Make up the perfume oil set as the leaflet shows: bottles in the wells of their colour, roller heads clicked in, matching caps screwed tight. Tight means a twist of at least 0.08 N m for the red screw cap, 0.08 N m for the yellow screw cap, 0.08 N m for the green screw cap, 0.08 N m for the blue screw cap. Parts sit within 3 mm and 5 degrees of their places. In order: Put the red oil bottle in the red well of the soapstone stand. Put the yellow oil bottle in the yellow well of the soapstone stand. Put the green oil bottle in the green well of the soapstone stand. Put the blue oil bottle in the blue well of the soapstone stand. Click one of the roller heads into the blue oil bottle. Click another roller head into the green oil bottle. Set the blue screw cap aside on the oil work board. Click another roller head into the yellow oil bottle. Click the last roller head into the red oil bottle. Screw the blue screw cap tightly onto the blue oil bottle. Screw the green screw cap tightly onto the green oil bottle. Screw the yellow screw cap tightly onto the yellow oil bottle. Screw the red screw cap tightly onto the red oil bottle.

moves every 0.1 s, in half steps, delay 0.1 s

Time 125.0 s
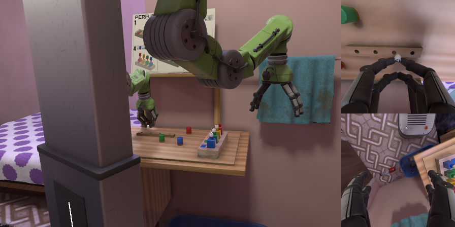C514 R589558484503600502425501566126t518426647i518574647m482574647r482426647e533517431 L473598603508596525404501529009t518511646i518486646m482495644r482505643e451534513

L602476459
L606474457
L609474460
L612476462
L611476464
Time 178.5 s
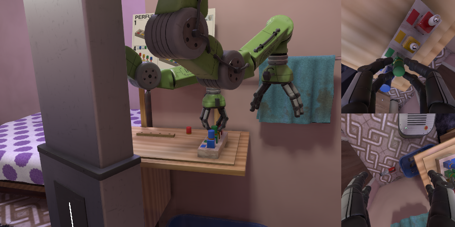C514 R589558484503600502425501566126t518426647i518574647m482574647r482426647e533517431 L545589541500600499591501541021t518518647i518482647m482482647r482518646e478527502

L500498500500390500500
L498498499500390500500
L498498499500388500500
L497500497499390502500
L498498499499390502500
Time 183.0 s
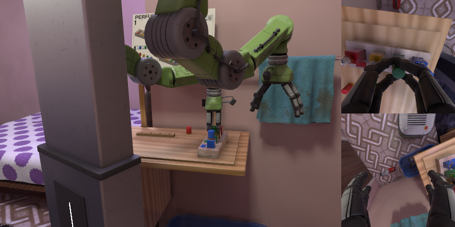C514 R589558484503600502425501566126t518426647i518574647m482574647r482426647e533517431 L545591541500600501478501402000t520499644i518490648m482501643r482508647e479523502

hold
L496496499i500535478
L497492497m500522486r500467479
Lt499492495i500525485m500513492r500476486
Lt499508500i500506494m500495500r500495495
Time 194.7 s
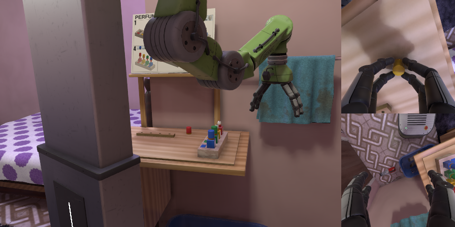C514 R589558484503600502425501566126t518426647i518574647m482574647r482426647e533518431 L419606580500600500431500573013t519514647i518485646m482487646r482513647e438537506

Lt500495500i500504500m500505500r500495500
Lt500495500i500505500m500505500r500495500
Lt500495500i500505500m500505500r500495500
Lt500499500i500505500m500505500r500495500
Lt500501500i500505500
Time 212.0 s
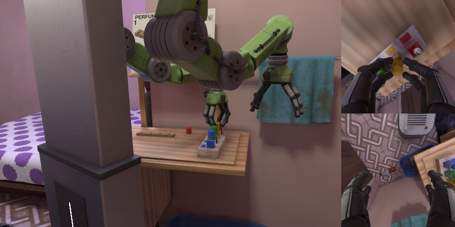C514 R589558484503600502425501566126t518426647i518574647m482574647r482426647e533518431 L550588555500600499576501565020t518518647i518482647m482482647r482518646e487523511

L498498499502392501500
L498500499500392500500
L498498499500392500500
L497500497500392500500
L498498499500392500500
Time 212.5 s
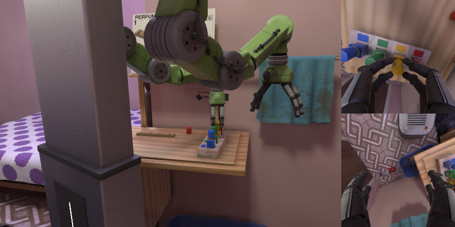C514 R589558484503600502425501566126t518426647i518574647m482574647r482426647e533518431 L550588554500600499500501600020t518518647i518482647m482482647r482518646e487523511

L497498500500392500500
L497498500500392500500
L498500499500392500500
L498498499500392500500
L498498499500390500500
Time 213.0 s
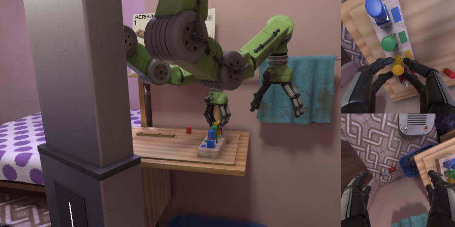C514 R589558484503600502425501566126t518426647i518574647m482574647r482426647e533518431 L551588554500600499417501556020t518518647i518482647m482482647r482518646e487524511

L496500499502392501500
L497498500502398501500t500497500i500503500m500503500r500498500
L498498499500436500500t500495500i500505500m500505500r500496500
Lt500495500i500505500m500505500r500496500
Lt500495500i500505500m500505500r500496500
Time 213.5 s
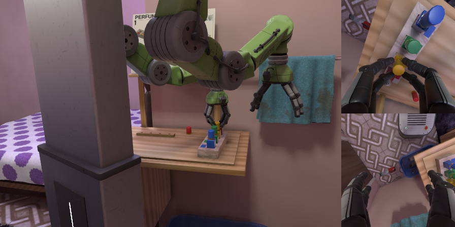C514 R589558484503600502425501566126t518426647i518574647m482574647r482426647e533518431 L551588554500600500402500482012t518514647i518486647m482486647r482515646e487525511

L496498499500504500500t500495500i500505500m500505500r500495500
L497500500t500495500i500505500m500505500
L497500500500510500500t500495500i500505500m500505500r500495500
L497500500500546500500t500495500i500505500m500505500r500495500
L496500499500584500500i500501500m500505500r500495500
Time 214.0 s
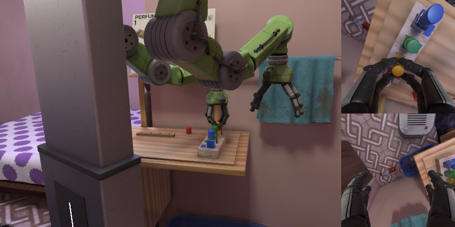C514 R589558484503600502425501566126t518426647i518574647m482574647r482426647e533518431 L551588555500600500400500496000t518507647i518492647m482492647r482509647e487525511

L497500497500604500500t500495498i500508497m500508497r500493497
L497500497498608499500t500486493i500521489m500520490r500481490
L498500499498608499500t500479488i500532481m500529481r500471482
L498500499500608500500t500478486i500533479m500531479r500469480
L497500497500608500500t499478487m500530480r500470481
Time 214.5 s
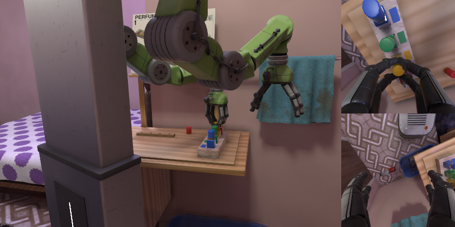C514 R589558484503600502425501566126t518426647i518574647m482574647r482426647e533518431 L550589554500600499439500579000t519502645i518495646m482496646r482506646e487524511

L496498499500608500500t499480488i500530481
L496498499498608499500
L497498500498608499500t499481488
L498498499500608500500i500531480
L500498500501608498500
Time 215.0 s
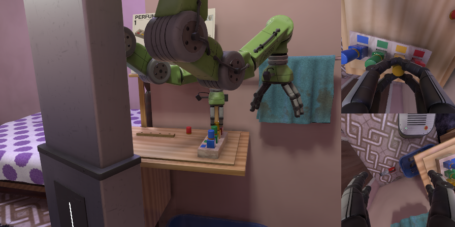C514 R589558484503600502425501566126t518426647i518574647m482574647r482426647e533518431 L550589555499600499531501595000t519502645i518495646m482496646r482506646e487523511

L498500499501608498500
L498500499500608500500
L498500499500608500500
L498500499500608500500
L498502499500608500500
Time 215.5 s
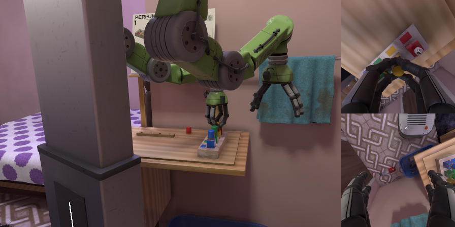C514 R589558484503600502425501566126t518426647i518574647m482574647r482426647e533518431 L550589555499600500596501528000t520501645i518494647m482496646r482506646e487522511

L498502499498608499500
L498502499498610499500t499484491i500530481m500526483r500473484
L498502499498608499500t499483490i500533478m500529481r500470481
L498502499500608500500i500534478r500471482
L497502500501608498500
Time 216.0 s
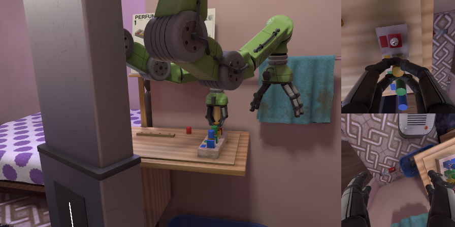C514 R589558484503600502425501566126t518426647i518574647m482574647r482426647e533518431 L550590555499600500578501437000t520498643i518492647m482499645r482506646e487520511

L498502499501610498500
L497502500500610500500
L498502499500610500500t498488493i500532481m500522487r500473484
L498502499498602499500t498491495i500527484m500517490r500477487
L498502499498566499500t498490495i500529483m500518490r500475486
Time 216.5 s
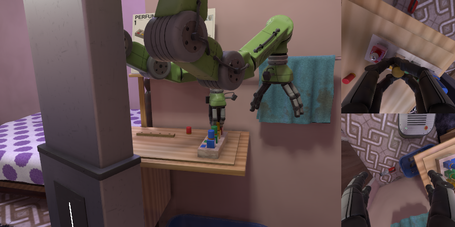C514 R589558484503600502425501566126t518426647i518574647m482574647r482426647e533518431 L550590555500600500493500400000t520498643i518490649m482500644r482508647e487519511

L498500499500526500500t499488493i500532480m500521487r500472483
L498500499t499486492i500535478m500523485r500468481
Lt499485491i500537477m500524484r500466479
hold
L498496499i500537476
L500492500i500536477r500467479
Lt499494496i500527484m500515491r500476486
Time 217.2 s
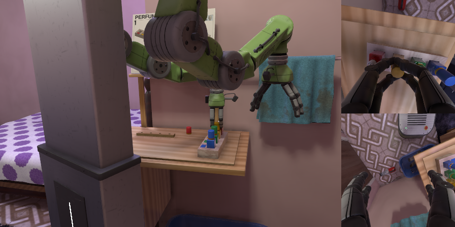C514 R589558484503600502425501566126t518426647i518574647m482574647r482426647e533518431 L550590555499600500482500402000t520498643i518490649m482501644r482509647e487519511

Lt499509501i500507494m500496499r500494495
L498494499t499520504i500492498m500482503r500508499
Lt499519503i500490498m500481503r500509499
Lt499514503i500491500m500483504r500508501
Li500495500m500489502
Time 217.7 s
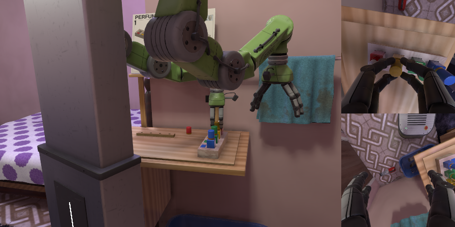C514 R589558484503600502425501566126t518426647i518574647m482574647r482426647e533518431 L551589555500600501482500402014t519515646i518484647m482489645r482514646e487518511

Lt499501500i500498500m500497500
Lr500501500
Li500501500
hold
hold
L497476497500496500500
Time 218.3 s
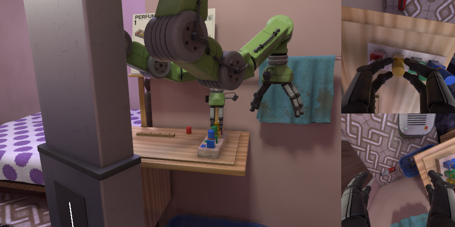C514 R589558484503600502425501566126t518426647i518574647m482574647r482426647e533518431 L551590555500600500482500402022t518519646i518481646m482481646r482519647e487518511

L494454500500490500500
L490440505500468503500
L481444510499440507500
L474458515498414511500
L470478516495396512500
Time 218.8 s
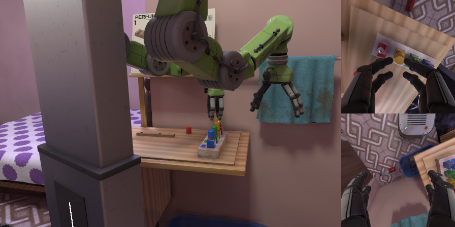C514 R589558484503600502425501566126t518426647i518574647m482574647r482426647e533518431 L547577557496600499521500402022t518519646i518481646m482481646r482519647e486516512

L468496515492386512500
L467506514491386511500t500503500i500497500m500497500r500503500
L464512514489386509500t500509500i500491500m500492500r500509500
L464514514489386506500t500509500i500490500m500491500r500509500
L463514513489386504500i500493500r500507500
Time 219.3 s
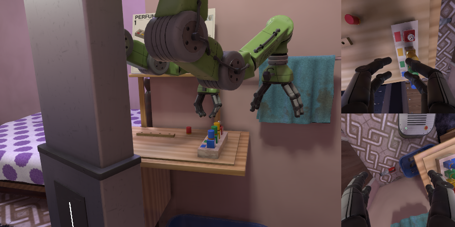C514 R589558484503600502425501566126t518426647i518574647m482574647r482426647e533518431 L539579561495599484595500468036t518527647i518474647m482474646r482526647e484517518

L463514513487386502500
L463516513487388499500
L464518514488388495500
L464520511490386494500
L462518510491384492500
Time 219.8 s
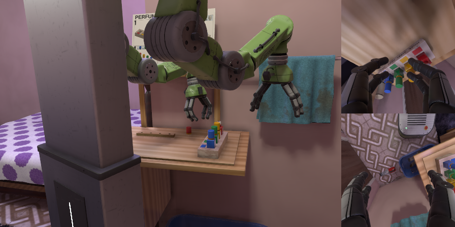C514 R589558484503600502425501566126t518426647i518574647m482574647r482426647e533518431 L530584564517596479577500564042t518529647i518471647m482471646r482529647e471527516

L462518510492384491500
L464520508495386488500
L465518510498386487500
L465520510501386487500
L468520515503384487500
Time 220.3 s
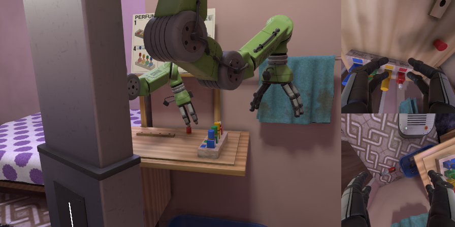C514 R589558484503600502425501566126t518426647i518574647m482574647r482426647e533518431 L521589568537593505486500599042t518529647i518471647m482471646r482529647e456537500

L472520523505386488500
L482518545506390490500
L492520567508396491500
L503518588510414495500
L511518597507436498500
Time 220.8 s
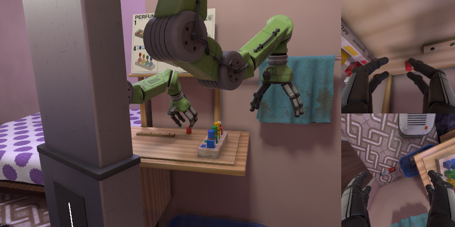C514 R589558484503600502425501566126t518426647i518574647m482574647r482426647e533518431 L518594582523589540412501548042t518529647i518471647m482471646r482529647e456539497

L516512594506458500500
L516506583503476500500
L511502560503490500500
L509502542
L503502518
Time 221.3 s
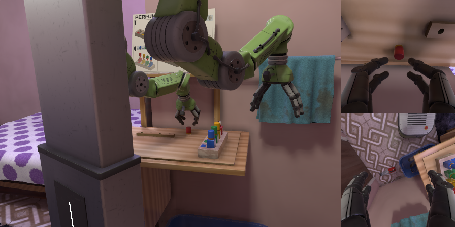C514 R589558484503600502425501566126t518426647i518574647m482574647r482426647e533518431 L522597600515587546404501529042t518529647i518471647m482471646r482529647e466535510

hold
L498498499
hold
L500498500
hold
hold
